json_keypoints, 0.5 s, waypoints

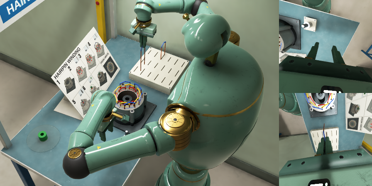R 413 -251 334, 0 -1 -100, 99 12 0, 2. L 329 207 221, -1 0 -100, 0 100 0, 44. Base. Camera -148 823 1334, 31 -59 -74, -87 -49 2
{"right": {"points": [412.9, -250.8, 453.9, 401.4, -252.8, 334.0, 423.7, -250.1, 333.9]}, "left": {"points": [329.8, 207.1, 341.3, 328.9, 238.9, 221.2, 328.9, 175.0, 221.3]}, "base": [0.0, 0.0, 0.000]}

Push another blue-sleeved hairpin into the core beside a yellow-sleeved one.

{"right": {"points": [468.7, -67.0, 443.8, 458.7, -69.9, 323.8, 478.8, -66.3, 323.7]}, "left": {"points": [329.6, 207.2, 341.2, 328.7, 238.8, 221.1, 328.8, 174.9, 221.3]}, "base": [0.0, 0.1, 0.000]}
